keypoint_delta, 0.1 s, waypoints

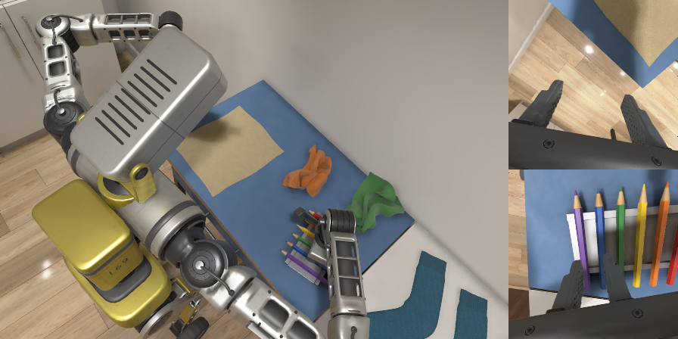R 261 896 296, 0 100 0, 45 0 90, 25. L -155 831 814, 0 100 0, -36 0 -93, 73. Base. Camera 1789, 9 85 52, 99 -11 0

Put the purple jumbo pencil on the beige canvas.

R498519482495501503506500496 L482504511520500499479500501 B500500500
